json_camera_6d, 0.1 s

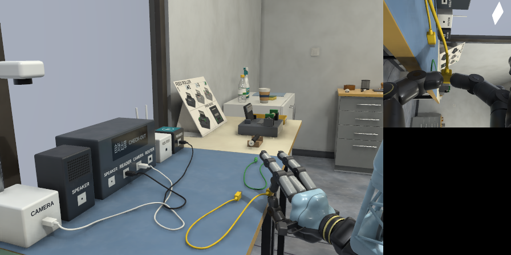R 203 167 840, -47 -22 86, 3 -97 -24, 9, tips 0 -18 159, 30 102 173, 0 14 160, -30 93 177. Camera 382, -1 -98 -21
{"arm": {"position": [0.203, 0.167, 0.840], "rotation": [-0.885, 0.086, -0.458, 0.028, -0.971, -0.236], "gripper": 0.009, "thumb": [0.000, -0.018, 0.159], "index": [0.030, 0.102, 0.173], "middle": [0.000, 0.014, 0.160], "ring": [-0.030, 0.093, 0.177]}}

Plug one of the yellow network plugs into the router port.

{"arm": {"position": [0.203, 0.162, 0.839], "rotation": [-0.885, 0.086, -0.457, 0.028, -0.971, -0.238], "gripper": 0.000, "thumb": [0.000, -0.010, 0.154], "index": [0.030, 0.102, 0.173], "middle": [0.000, 0.001, 0.153], "ring": [-0.030, 0.094, 0.177]}}
